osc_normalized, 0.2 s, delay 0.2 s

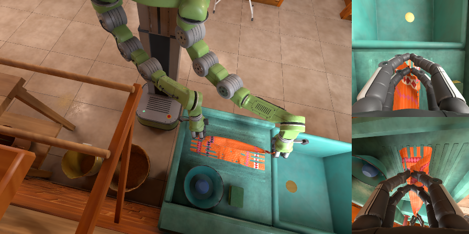R 505 364 131, 23 34 -91, -97 8 -22, 0, tips 19 -5 147, 18 6 148, -18 6 148, -18 -5 149. L 504 764 130, 19 35 -92, 98 -4 19, 0, tips 18 4 148, 18 -6 149, -18 -7 148, -18 8 148. Camera 790 251 938, -40 -3 -91, -21 98 6

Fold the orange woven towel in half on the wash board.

[0.118, 0.001, -0.137, 0.015, -0.058, -0.021, 1.00, 0.000, 0.000, 0.000, 0.000, 0.000, 0.000, 0.000, 0.000, 0.000, 0.000, 0.000, 0.000, 0.118, -0.002, -0.135, 0.036, -0.057, 0.003, 1.00, 0.000, 0.000, 0.000, 0.000, 0.000, 0.000, 0.000, 0.000, 0.000, 0.000, 0.000, 0.000]
